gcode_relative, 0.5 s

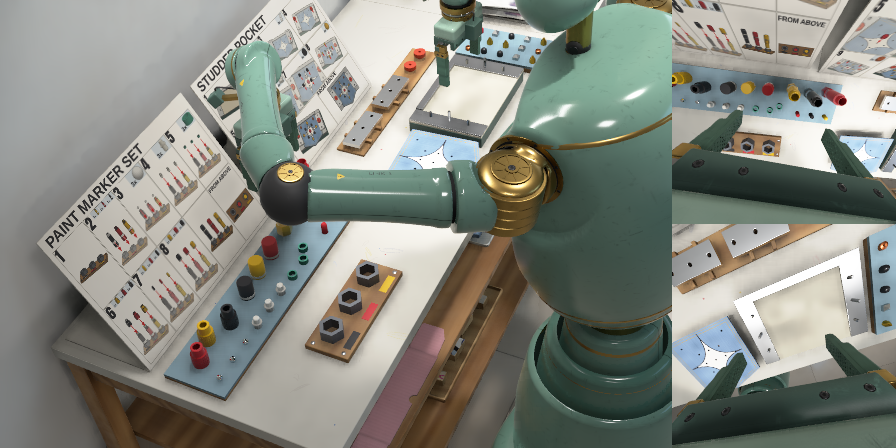R 466 -242 143, 0 0 -100, 0 -100 0, 110. L 560 238 208, 0 0 -100, 3 -100 0, 110. Base. Camera -441 1212 1379, 48 -54 -69, -81 -58 -11

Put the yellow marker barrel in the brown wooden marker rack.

T2 G91 G1 X6.5 Y-4.0 Z-18.6 A0.0 B0.0 C0.0 S70.0
